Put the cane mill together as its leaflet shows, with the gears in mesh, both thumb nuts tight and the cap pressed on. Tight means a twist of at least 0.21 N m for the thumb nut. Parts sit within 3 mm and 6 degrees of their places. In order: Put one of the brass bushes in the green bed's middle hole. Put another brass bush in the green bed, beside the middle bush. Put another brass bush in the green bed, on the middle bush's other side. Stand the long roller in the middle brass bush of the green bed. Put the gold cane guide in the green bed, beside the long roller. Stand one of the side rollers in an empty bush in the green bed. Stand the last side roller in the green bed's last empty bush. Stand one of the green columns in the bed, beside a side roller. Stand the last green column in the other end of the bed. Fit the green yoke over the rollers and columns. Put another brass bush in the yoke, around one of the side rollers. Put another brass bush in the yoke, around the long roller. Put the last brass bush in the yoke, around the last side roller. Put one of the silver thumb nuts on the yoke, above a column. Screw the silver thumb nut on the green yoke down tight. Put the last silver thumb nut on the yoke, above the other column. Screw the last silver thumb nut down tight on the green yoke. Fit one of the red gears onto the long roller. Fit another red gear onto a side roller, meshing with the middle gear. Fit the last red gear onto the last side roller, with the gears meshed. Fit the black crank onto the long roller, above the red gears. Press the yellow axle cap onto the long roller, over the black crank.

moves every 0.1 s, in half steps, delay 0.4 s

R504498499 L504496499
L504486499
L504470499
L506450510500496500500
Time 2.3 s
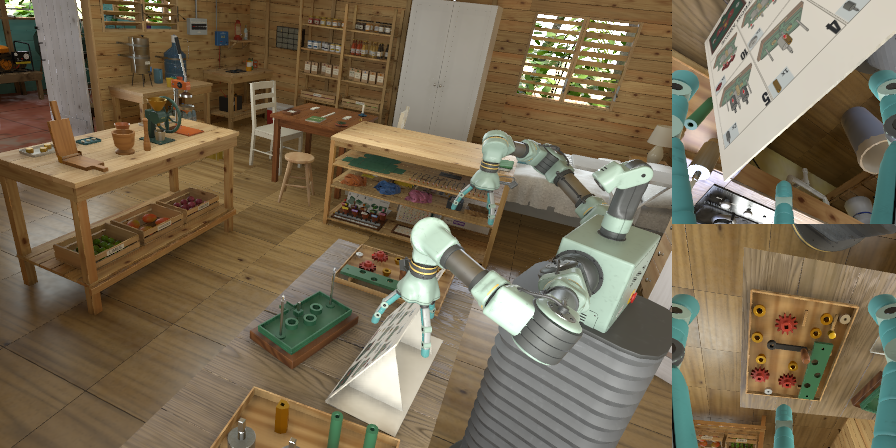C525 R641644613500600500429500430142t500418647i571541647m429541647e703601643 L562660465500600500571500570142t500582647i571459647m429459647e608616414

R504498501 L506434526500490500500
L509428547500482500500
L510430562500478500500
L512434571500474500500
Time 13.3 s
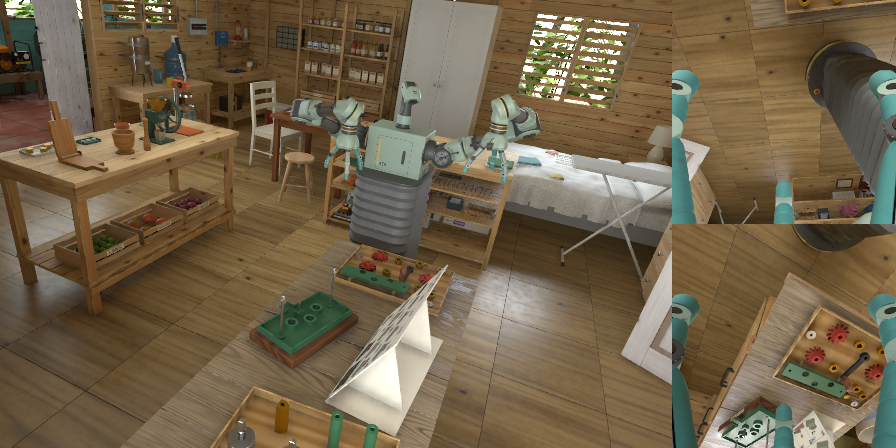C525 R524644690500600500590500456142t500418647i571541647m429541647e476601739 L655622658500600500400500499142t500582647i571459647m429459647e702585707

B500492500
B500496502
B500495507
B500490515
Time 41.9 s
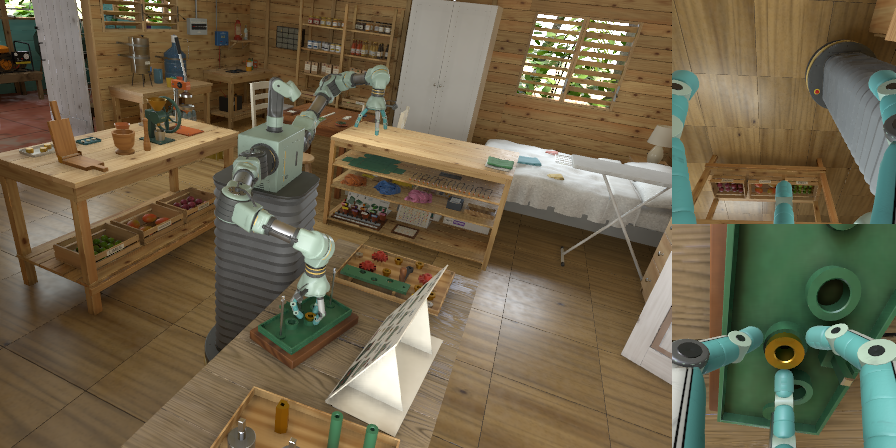C525 R504708532500600500445500583042t500471647i526515646m475515647e440635558 L558622783500600500515500401142t500582647i571459647m429459647e504585822

R542360559500486500500
R550376574500484500500e547440509
R564420593500478500500
R577464611500474502500
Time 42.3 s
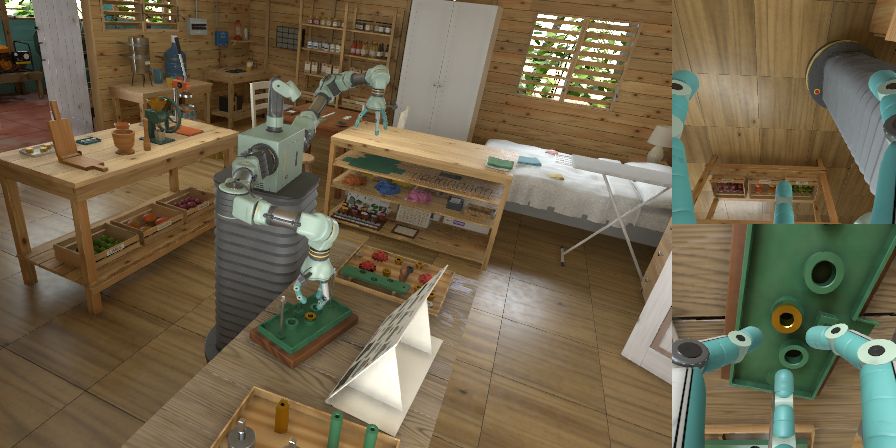C525 R507693535500600500443500582042t500471647i526515646m475515647e440630558 L558622783500600500515500401142t500582647i571459647m429459647e504585822

R584502623501470502500
R588518623502470500500
R588526625502470500500
R587530627500472498500
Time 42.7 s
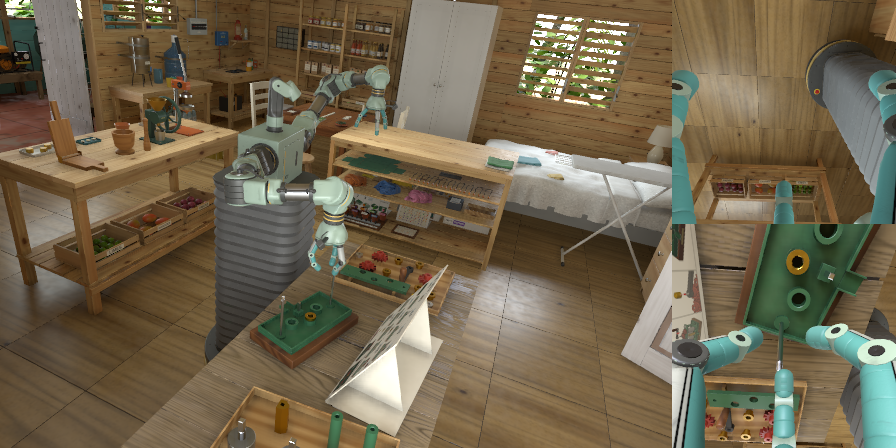C525 R516671547501600499435501576042t500471647i526515646m475515647e446621559 L558622783500600500515500401142t500582647i571459647m429459647e504585822

R587532629500472498500
R587532629500470498500
R589532628500470498500
R589532626500470500500
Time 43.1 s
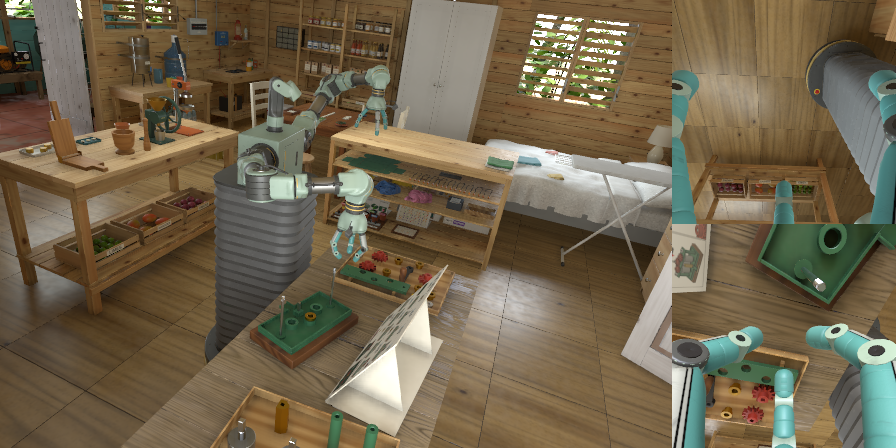C525 R532673569499600500422500562042t500471647i526515646m475515647e462619562 L559622783500600500515500401142t500582647i571459647m429459647e504585822

R590534624502472499500
R589534626502470499500
R587534627500470498500
R585532629500470498500
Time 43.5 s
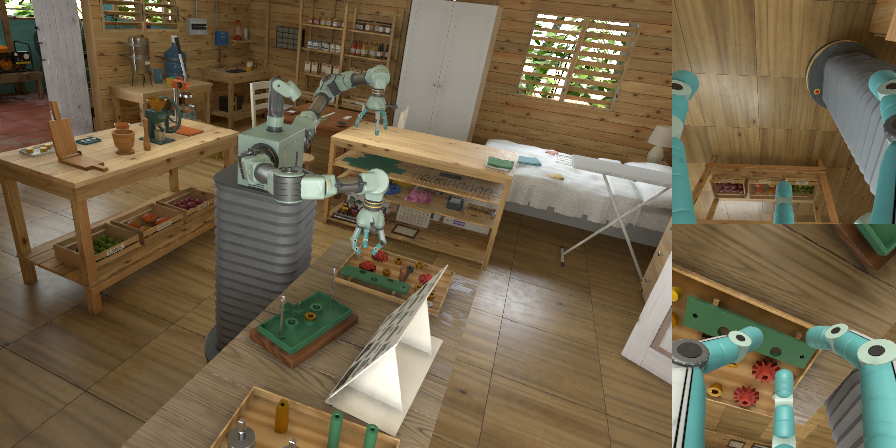C525 R548679592500600499412500547042t500471647i526515646m475515647e481620570 L558622783500600500515500401142t500582647i571459647m429459647e504585823

R585532627500472498500
R586534625500472498500
R582536616500472498500
R571536601500474498500t500498500i501501500m498501500
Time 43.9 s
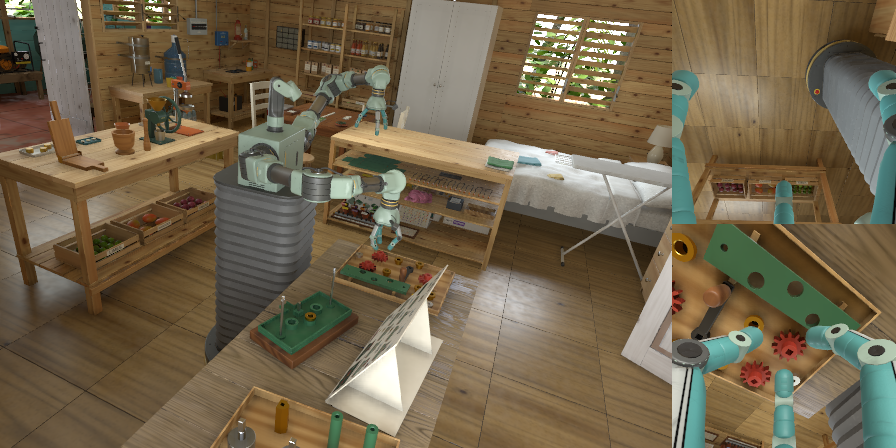C525 R565686615500600500405500530042t500471647i526515646m475515647e502624584 L559622784500600500515500401142t500582647i571459647m429459647e504585823

R550538567500482498500
R526540537
R508528510
hold
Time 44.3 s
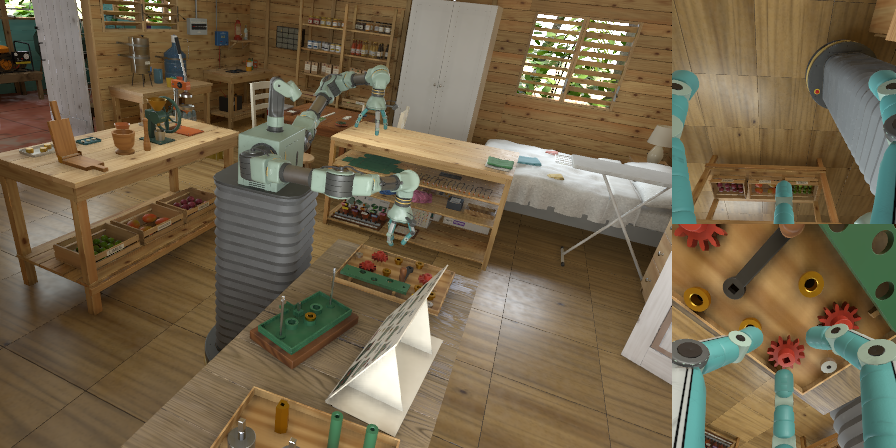C525 R581692638499600500401499512042t500471647i526515646m475515647e519628605 L559622784500600500515500401142t500582647i571459647m429459647e504585823

R497500497
hold
hold
hold
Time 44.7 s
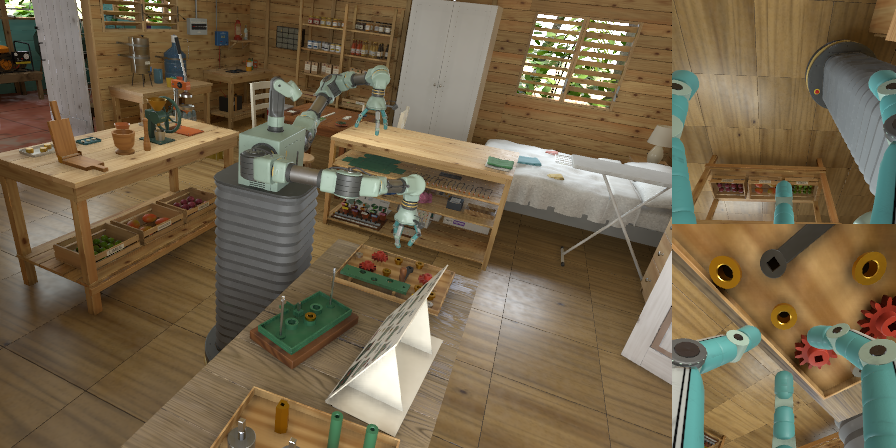C525 R588700648499600500400499504046t500469647i527516646m473516647e525633616 L559622784500600500515500401142t500582647i571459647m429459647e504585823

hold
R495498495
hold
R495498495
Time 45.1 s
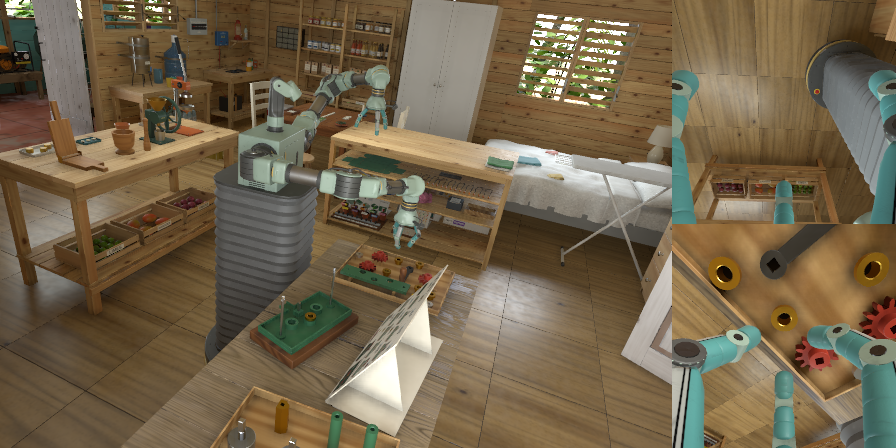C525 R588700648500600500400500505046t500469647i527516646m473516647e525633616 L559622784500600500515500401142t500582647i571459647m429459647e504585823

hold
hold
R496522499
R496548501
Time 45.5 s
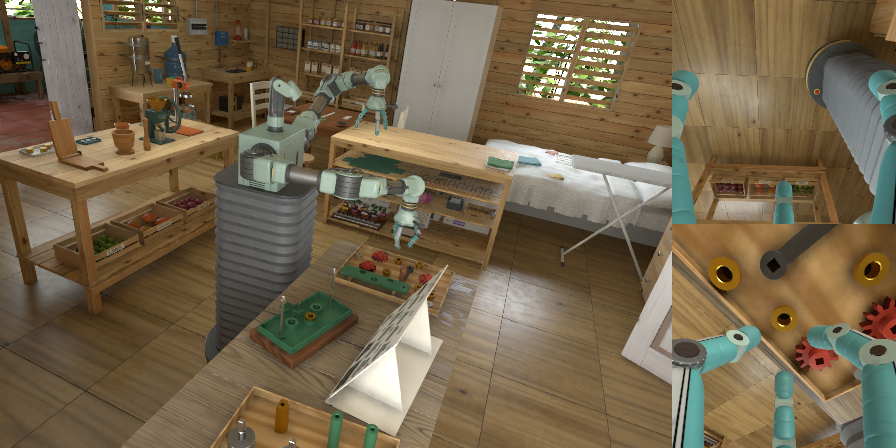C525 R588700647500600500400500505046t500469647i527516646m473516647e525633616 L559622784500600500515500401142t500582647i571459647m429459647e504585823

R496574501
R496580501
R496568499
R496548499
